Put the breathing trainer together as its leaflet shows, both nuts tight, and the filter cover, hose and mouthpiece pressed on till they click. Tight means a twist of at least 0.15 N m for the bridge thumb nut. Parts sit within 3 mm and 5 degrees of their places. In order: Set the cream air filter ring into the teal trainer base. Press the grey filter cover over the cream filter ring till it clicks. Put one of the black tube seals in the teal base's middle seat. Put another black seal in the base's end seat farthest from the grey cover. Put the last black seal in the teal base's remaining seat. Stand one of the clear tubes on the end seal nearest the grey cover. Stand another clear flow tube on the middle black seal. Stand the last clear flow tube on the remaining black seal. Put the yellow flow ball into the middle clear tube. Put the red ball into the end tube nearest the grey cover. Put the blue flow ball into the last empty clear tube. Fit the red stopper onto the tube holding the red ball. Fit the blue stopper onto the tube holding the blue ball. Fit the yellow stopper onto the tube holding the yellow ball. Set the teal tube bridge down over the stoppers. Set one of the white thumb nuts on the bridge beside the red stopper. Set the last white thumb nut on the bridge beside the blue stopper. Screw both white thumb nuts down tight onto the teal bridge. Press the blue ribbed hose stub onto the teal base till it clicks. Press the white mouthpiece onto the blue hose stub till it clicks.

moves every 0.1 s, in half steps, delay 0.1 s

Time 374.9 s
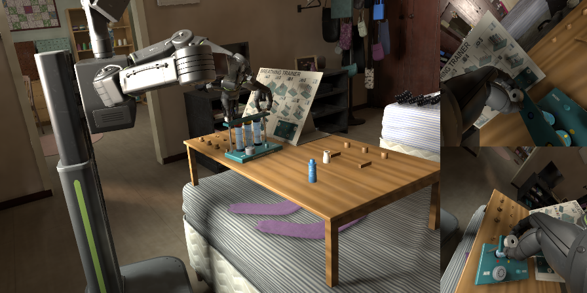C518 R498578576500600499481501598026t513521604i518558605m503561605r489555602l476556592e481520485 L533579600500600500414500449024t511480605i520444606m505444606r492466556l482467550e460513641

R498498501500542500500t500507498i500496499m500499500 L496498501500542500500t502494499i500502499m500504498e493498531
R498500501498580499500t500512497i499494499m500497500l500502500 L494500500499578502500t501487497i499504498m500506497r500500498l500500498
R496500501498606499500t501513497i499494499 L494498500500606500500t501486497l501500498
R496500501500626500500i499493498e492472500 L496498501500626500500t500488497i499505499r500500497
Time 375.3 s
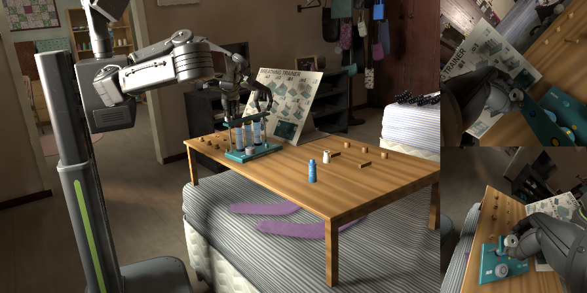C518 R498579576500600498503502600023t513523604i518558605m503560605r489555602l477557592e480519484 L533579600500600500405500469022t513478604i520445605m506444606r492466554l482467549e459512643

R497498503502638499500t501511497i500491498 L498498501498640499500t500488497i499506498m499508497l501500498
R499498504505646497500t501512497i500488497m500496499r500498500l500498500 L498498501498646499500t500488497i499508498m499510497r500500498
R501496504504650495500t502511497 L499498502496648499500t500486496m500510496r500500498l500500498
R501496504504652495500e540462610 L499496502497648497500i499508498r500500498l500500498
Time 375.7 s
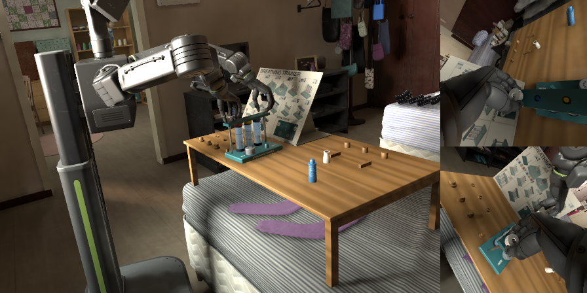C518 R498579576498600497560503580021t512525604i519559605m503560605r489554602l477556592e479515485 L533579600498600501405498530021t512477604i520444605m505444606r492467552l483467547e456518656

R499496502502652494500e529416647 L501496502494650498500r500500498
R500496500500644494500e509388664 L499496502494642498500m500509497r500500498l500500498
R501496498497624495500e489386660 L498498501494626498500
R499496498497594495500e481410626 L496498499494594498500t497485496m499507498r500499498l500499499
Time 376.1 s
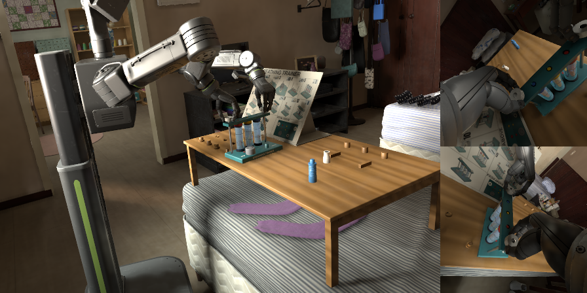C518 R498579576498600501599502513021t512525604i519558605m503559605r489553602l477555592e484506503 L533579600499600503453497588021t514478605i520445605m506445605r492467550l482467545e459532654

Rt503512496 L494498498494556498500
R499496498499516498500t501506499i499495499m500499500e482460538 L496498499498514499500t498493498i499504499m500504499r499500500
R499498498498474499500t499500500i500499500m500501500e481470501 L496498499500474500500t501501500i500501500m501501500r500501501l500501500
R499498498500432500500t499499500i500501500r500501500l500501500 L496498499502432501500t501501500i500499500m501500500
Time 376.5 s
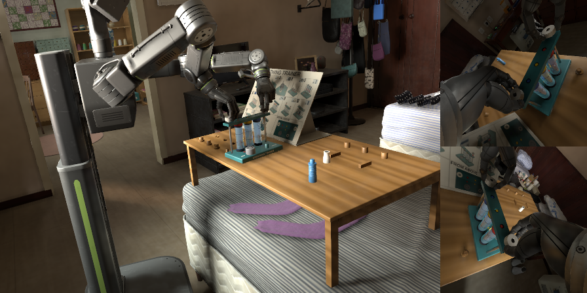C518 R498578576500600500597500475021t514524604i519558606m503559605r489553602l477555592e482494518 L533579600500600500491500600021t514478605i520444605m505445606r492466548l482466544e462535644

R496498499500394500500t499499500i500502500m500502500r500502500l500502500e497528394 L496498501500394500500t500501500i500498500m500499499e465466594
R496498499500370500500t499499500i500502500m500503500r500503500l500503500e504576349 L496498501498368499500t500502500i500498500m500498499
R497498497500356500500t499498500i500503500m500503500r500504500l500504500e499594339 L494498498496358499500t500503500i500498500m500497500
R499498496502354499500t499497500e488596352 L493498496494356498500t499504500i500495500m500494500r500500503l500500501
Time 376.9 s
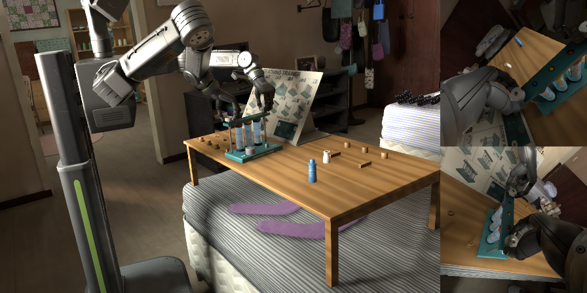C518 R498579577498600499596502528026t513522605i519561606m503561605r489555602l477557592e480495507 L534579601500600503440498580026t515481605i520441606m506443605r492467549l482467544e458531656

R499498496502356499500t500495500r500507500l500507500e482580382 L493498496494360498500i500496500l500499503
R501498496504362499500i499500500 L494498498495364496500i500498500m500497500l500500503
R502496501505368497500e493560448 L498498501497368497500t499500500r499499503e515452431
R503494503507372498500t500501500i499498500m500501501r500499500l500499500e505578468 L499496502499372496500t499498500i500502500m500501500r500500503l500500504e522484427
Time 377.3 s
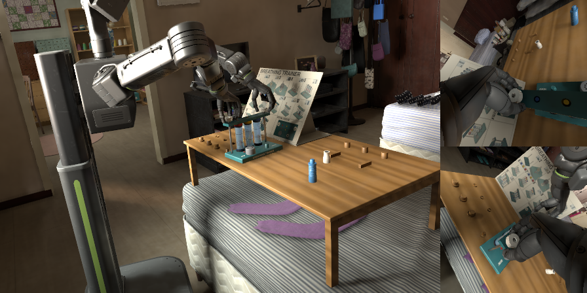C518 R497579576498600497558504581032t513518604i519562606m503563605r489562602l477564592e478508488 L533579600498600501404498527034t514484605i520437606m506437605r492467552l482467546e456515655

R503494505509380498500t500506500i500494500r500495500l500495500 L499496502501380496500t499494500i500506500m499505500r500499503
R501496502508392500500i500494500r500495500l500495500 L498496501502392499500i500506500m499505500
R499496502508418500500t500505500i500494500r500495500l500495500 L498496501502418499500t500495500i500507500m500505500
R498496501506450502500t500502500i500498499m500500499r500495500l500495500 Lt500500499i500507500m500505500
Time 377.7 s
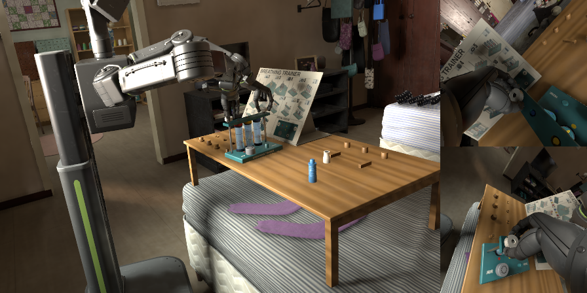C518 R498579576500600498492502600027t513522605i518558606m503564606r489558602l477560592e480518484 L533579600500600499409499458025t512480605i520443606m505442605r492466555l482467550e459513644

Rt500505499i500495499m500497499 L496498501t501500500i500502500m500505500
Rt500511497i499493498m500496499 L496498501500490500500t501496499i499503499m500502499
Rt500515495i499491497m500495499 L494498500500496500500t501489498i499506498m500504498r500500499l501500499
Lt501484496i498508497m500506497r500500497l501500498
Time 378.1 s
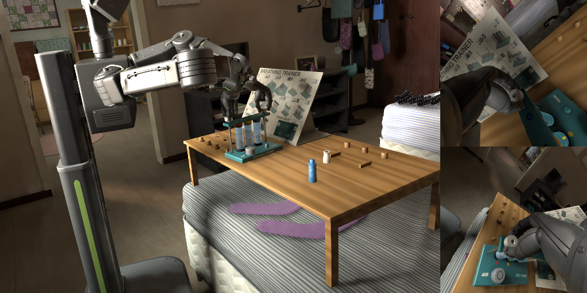C518 R498578576499600500476500597023t514523604i518557606m503561605r489554602l476556592e481522485 L533579600500600500417500445023t512480604i520445606m505443606r492466555l482467550e461513639

Rt500514496i500490498r500499500l500499500 L496498501t501484496i498509497m500508497
Ri500489498m500498500 Lr500500498l500500498
R497496503499516498500 L498498501500516500500t502486496i499510497r500500498l500500498
R497498503499540498500 L498498501500540500500r500500498
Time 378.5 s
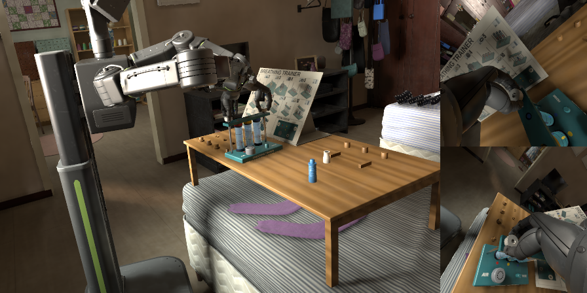C518 R498578576499600500477500597021t514524604i518557606m503559604r489553602l476555592e481522485 L533579600500600500417500445021t512477604i520445606m506443606r492466552l482467548e461514639

R498498501498572499500 L496498501500572500500r500500498l500500498e485498556
R498498501498600499500 L495498503500600500500
R498498501500620500500e489464497 L495498503498620499500t501486496r500500498l500499498
R498498501500634500500 L495498503498636499500
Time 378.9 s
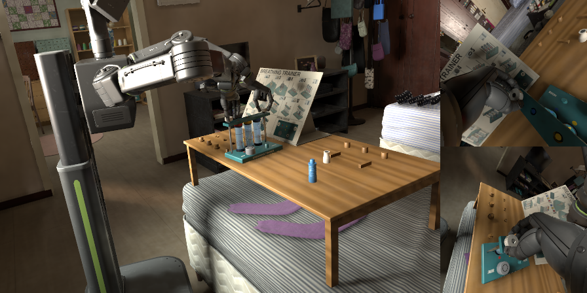C518 R498579576500600498506502600021t512524604i519557606m503559605r489553602l476555592e479518483 L533579600500600500404500471020t513477604i521445606m506443605r492466550l482467546e459513646

R499498504502644499500 L498498501498644499500t500486496r500499498l500499498
R501496504503650497500e533488564 L499498502499648498500
R501496502504652495500e538466595 L501498502497648497500
R501496502504652495500e531430637 L503498503495650496500t500486496i498508498r499499499l500499499
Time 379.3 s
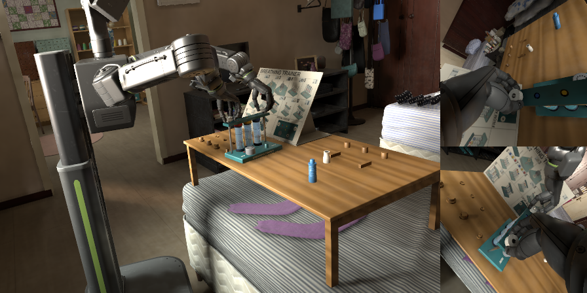C518 R497579576498600497571503571021t511525604i519557606m503559605r489553602l476555592e480515487 L532579600498600501410497543020t513477604i521446605m506444605r492465548l482465543e456520658

R500496500502646494500t503512497m501497499e514396661 L503498503494648498500
R500498500497630495500e497388662 L501498502494632498500
R499498498497604495500e480400640 L498498499492606498500
R499498496497568497500t503511497i498488497e476428599 L496500499494568498500t495485495r500499499
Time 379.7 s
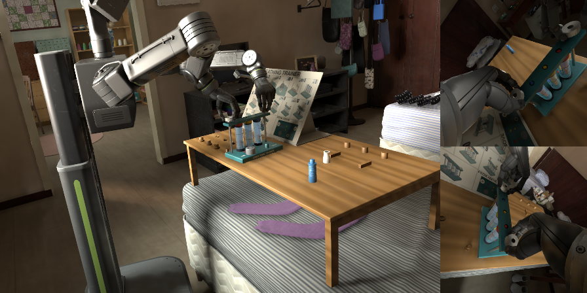C518 R498579577498600501600502502021t512525604i519558606m503560605r489553602l476555592e484502507 L533579600499600502464497593021t516478604i521445606m506445605r491465547l482465543e460533652

R497498495497530497500t501507498i499492498m500498499e476448558 L496500499496528499500t497490497i499506498m500504498r500499500
R497498495498486499500t500502500i500498500m500499500e479466513 L496500499500484500500t499498500i500501500m500501500r500500501
R497500495498446499500t499499500i500501500m500501500r500501500l500501500 L496500499500446500500t501501500i500499500m500499500r500501500
R497500497498406501500t499499500i500501500m500502500r500502500l500502500e498518410 L496500499500406500500t501502500i500498500
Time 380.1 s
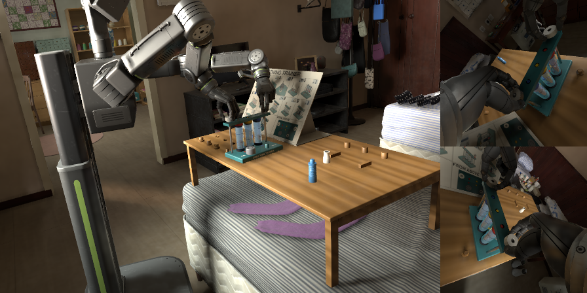C518 R498578577500600501598500480023t514524605i519559606m503560605r489553602l476555592e481492519 L533579600500600500485500599022t515479604i521445606m506444605r491464548l482464543e462535644

R496500499499376502500t499499500i500502500m500503500r500503500l500503500e508568358 L496500499500376500500t501502500i500498500m500498500
R497500497499360502500t499498499i500502499m500503500r500503500l500503500e504600334 L495498496498360499500t500502500i500498500m500498500
R497500495500354500500t499494499i500505499m500504500r500507500l500507500e493604343 L493498496496356499500t499505500i499493500m500495500r500500501l500500501
R500500494501356498500t499494500i499503499m500502500r500507500l500507500 L493498496495360496500t498503500i499494499r500501503l501503503
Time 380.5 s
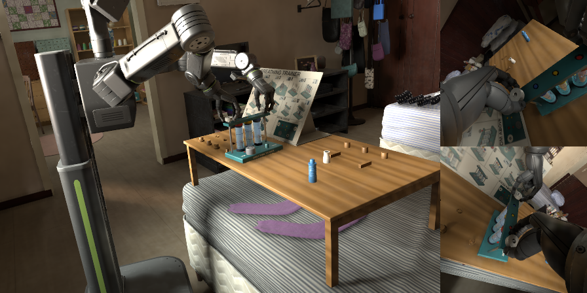C518 R498579577498600499591502540028t513522604i519561606m503563605r489556602l476558592e481498502 L533579600499600503430497571028t516481604i521442606m506441605r492465547l482465543e458529657

R499498496502360499500i499501500m500500501e479546416 L494498498495362496500i499497499r500501506l500501503e501410454
R501496498505366497500m500498500e487540448 L496498501497366495500t498500500l500501505
R503494503507370498500m500498500e501566461 L499496504499370496500
R505494504509378498500t501505500i500495500m500499500r500495500l500495500 L501496502501376496500t499495500i500504500m500505500r500500503l501501504
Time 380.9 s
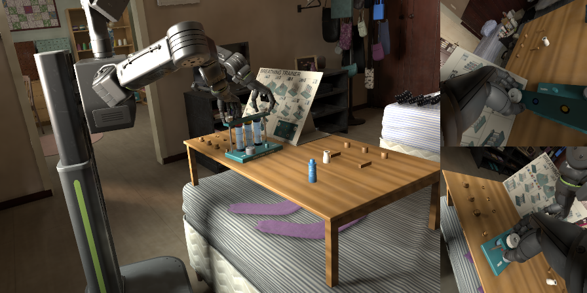C518 R497579575499600496540504591035t512516604i518563606m503564605r489562602l476564592e478508487 L532579600498600500400498507034t513484604i520437605m506438605r492466553l482466547e457514654

R503494505508388500500i500494500 L499496502501388496500
R499494504508408502500t500505500i500494500r500495500l501495500 L498496499501410498500t500495500i500504500m500505500
R497496503506440502500t500504500i500499500r500495500l501495500 L496496501501442498500t500496500i500504500
R495496503504478501500t500504500r500495500l500495500 L496498501500478500500t500501500i500504500m500500499
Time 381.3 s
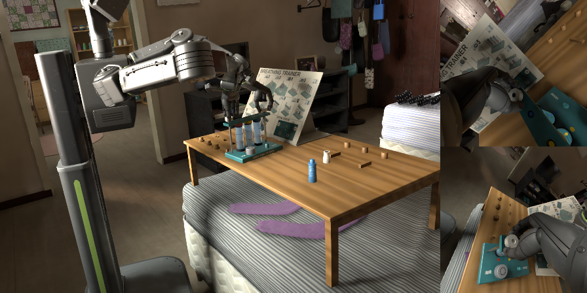C518 R498579576500600499485501599027t513521604i518559606m503563605r489557602l477559592e480518485 L533579600500600499412500452025t513479605i520442605m506442606r492466555l482467550e460511642

R495498503502520501500t500500499i500497499m500499500r500498500l500498500 L496498501500518500500t500501500i500504500e497498510
R498498501500558500500t500505499i499494499m500498500 L496498501500556500500t500497499i499500500m499503499
R498500501498590499500t501511497i499492498m500497499 L496498501500588500500t501491498i499503499m499506499r500500499l500500499
R496498501498610499500t502514497i499492498m500496499e486464492 L496498501500610500500t501488498i499504499m500507499r500500497l500500498
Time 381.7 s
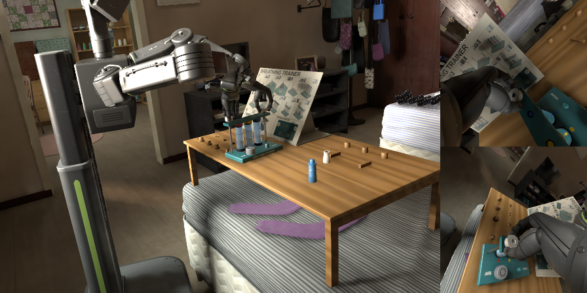C518 R498579576500600499495501600024t512523604i518557605m503562605r489554602l477556592e480519485 L533579600500600500408500461024t513479604i520443605m505442605r492466555l482467550e460511641

R496498501500624500500t502513496i499491497e496486499 L496498501500626500500t501488497i499506498m500507498
R498498501502636499500i499489498 L498498501500636500500t500488497i499507498m500509497l501500498
R499496502503644497500t502510497i500489497 L498498499498642499500t500487496r500500498l501500498
R501496502504648495500i500488497e537486578 L500498500497646497500r500500498
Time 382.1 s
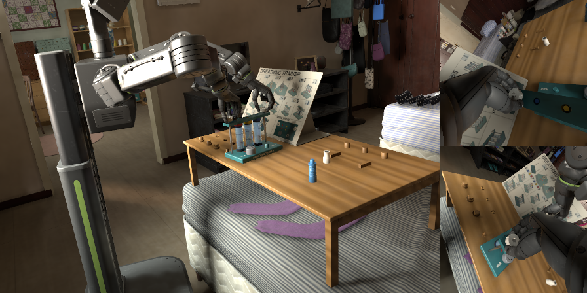C518 R498579576498600497556503583021t512526603i518559606m503561605r489554602l477556592e479515484 L533579600498600501403498525021t513477604i519444605m505443605r492466552l483467548e457514653

R499496504504650495500e537448618 L500498500497648497500r500500498l500500498
R499496502502652494500e524406654 L501498502497650497500
R500496500500640494500e504386664 L499498502494640498500r500500498l500500498
R501496498497620495500e486390657 L498498499494622498500
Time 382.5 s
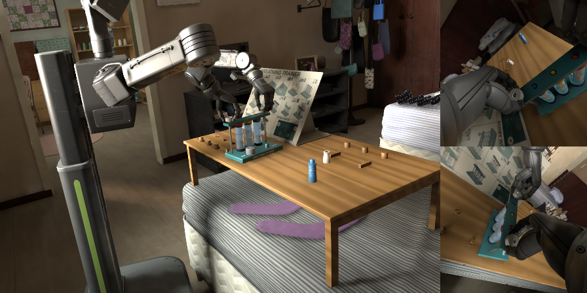C518 R498579577497600501598502518021t512525604i519558605m503560605r489554602l477556592e484509498 L533579600499600503448497586021t515478604i520445605m505444605r492466550l482467546e458529657

R499496496497586495500e479418617 L496498499494586498500t497485496m500506498r500499498l500499498
Rt502509497i498490497 L495498496496550499500t496487497i499506499m500505498
R497496495499506498500t501504499i499495499m500499500e481460530 L494498498498506499500t498494499i500503500m500503499l501500500
R497498497498466499500t499500500i501500500m500501500e481470492 L494498498500466500500t501501500i500501500m500501500r500501501l500501501
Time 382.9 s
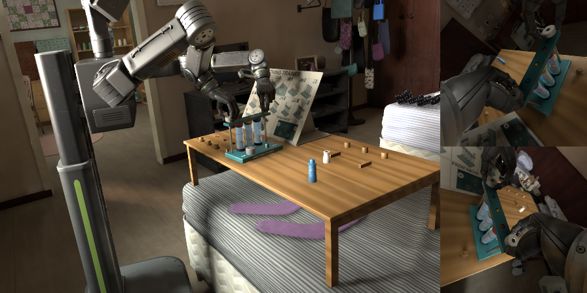C518 R498579577500600501597500474021t513525604i519558605m503560605r489554602l477556592e482495518 L533579600500600500491500600021t514477604i520444605m505443605r492465548l482466543e462535644

R497498497498424501500t499499500i500501500r500501500l500501500 L496498499502424501500t501501500i500499500m500499500
R496498499499388502500t499499500i500502500m500503500r500502500l500502500e500538383 L496498499502388501500t501501500i500498500
R496498499499366502500t499498500i500502500m500503500r500503500l500503500e506582343 L496498499500366500500t501502500i500497500m500498500
R497498497500354500500t499497500i500503500m500503500r500504500l500504500e501606333 L495498496496356499500t501504500i499496500m500496500e473400540
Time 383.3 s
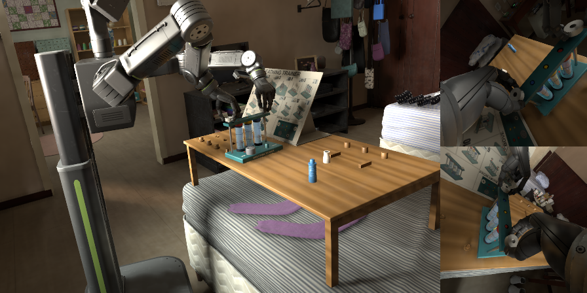C518 R498579577499600500599501513026t513523604i519560606m503562605r489555602l477557592e480492512 L533579601499600502453498588025t515480605i520442606m505442605r492466549l482467544e460532653

R500500494501354498500t500496500m500501500r500504500l500504500e487596356 L493498496495358496500
R500498494503358497500t500496500i499501500m500499500r500506500l500506500e481576392 L492498498495362496500t499502500i500498500m500497500r500500502l501500501
R501498496505362497500t500496500 L494498500497366497500t498501500l500499503e507436448
R502496501507368498500e495560455 L498496501497368497500t498501500r500499504l500500503
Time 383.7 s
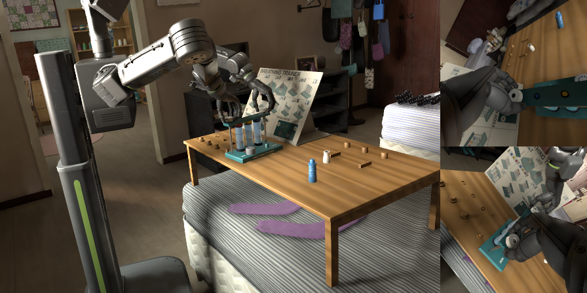C518 R497579576498600497570503572031t512519604i519563606m503564605r489560602l477562592e479506490 L533579600499600501409498541032t516483605i519438606m505439605r492467550l482467545e456517656

R505494504507374498500t500501500i499497499m500501500r500497500l500499500e509580471 L501496502499372496500t498497500i500503500m500502500r500500505l500500504
R505494506508384500500t501504501i499494500m500501500r500494500l500496500 L502496501501382496500t498494500i500506500m500506500
R501494502506396500500l500496500 L500496500503396497500i500506500
R498496501506424502500t500504500i500495500r500494500l500495500 L498496499502424499500t500495500i500506500m500506500
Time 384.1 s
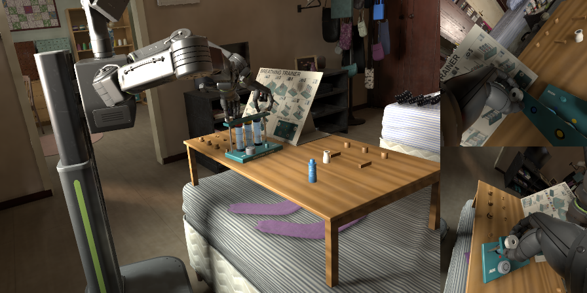C518 R498579576500600497503503600029t512520604i518559605m503564605r489559602l477562592e479516484 L533579600499600499405499468025t513480605i520442606m505442606r492467555l482467549e459512646

Rt500505500i500499500r500494500l500495500 Lt501500500i500506500m500501500
R495496503504500501500t500502499i500497499r500498500 L494498500500498500500t502494499i500503499m500503499
R497498503502538501500t500507498i500494499m500498500 L494498500500538500500t502488497i499505498m500505497r500500498l500500498
R498498501498576499500t501513496i500492498m500496499 L496498501500576500500t502487497m500506497l501500498e484500560
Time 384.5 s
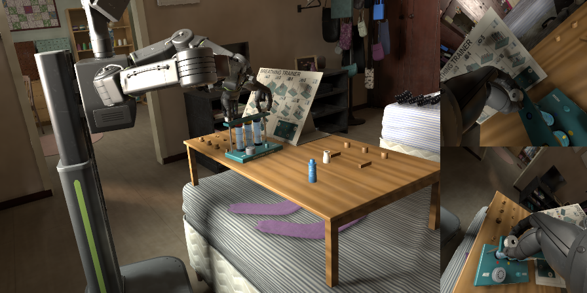C518 R498579576500600500479500598027t513521605i518558606m503564605r489553602l477557592e481522485 L533579600500600500415500447023t512480605i521445606m505443606r492467556l482467550e460512639

R496498501498604499500t501516496i500491498 L496498501500604500500t501489497r500500497
R496498501498622499500m500497499e491474495 L496498501500624500500i499506498m500506498l501500498
R495498503502634499500i499490497r500499500l500499500 L496498501498634499500t501489497i499507498m500507498r500500498
R499496504503642497500t504512497i498488497m500498500 L498498501498642499500t501487496i499508497m500509497r500500498l500500498
